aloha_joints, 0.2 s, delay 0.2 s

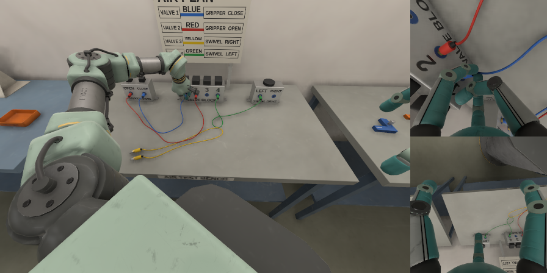R joints 123 31 -76 106 -106 139 122, 364 -120 385, 0 0 -100, 0 100 0, 142, tips 0 -82 147, 71 41 147, -71 41 147. L joints 95 64 -108 79 -123 76 -147, 568 542 59, 29 19 -94, -78 -53 -35, 16, tips 0 -28 102, 9 -4 146, -9 -6 146. Torso joints 310. Base. Head 36 49. Camera 88 48 541, 52 39 -76, 59 -80 0
[1.661, 1.123, -1.880, 1.387, -2.153, 1.326, -2.573, 0.11, 0.000, -0.028, 0.102, 0.009, -0.004, 0.146, -0.009, -0.006, 0.146, 2.141, 0.535, -1.335, 1.853, -1.848, 2.423, 2.135, 1.00, 0.000, -0.082, 0.147, 0.071, 0.041, 0.147, -0.071, 0.041, 0.147, 0.310, 0.000, 0.000, 0.000, 0.637, 0.860]

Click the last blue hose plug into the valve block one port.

[1.662, 1.125, -1.882, 1.391, -2.152, 1.329, -2.571, 0.11, 0.000, -0.028, 0.100, -0.006, 0.002, 0.137, 0.011, -0.003, 0.135, 2.141, 0.535, -1.335, 1.853, -1.848, 2.424, 2.134, 1.00, 0.000, -0.082, 0.147, 0.071, 0.041, 0.147, -0.071, 0.041, 0.147, 0.310, 0.000, 0.000, 0.000, 0.637, 0.860]
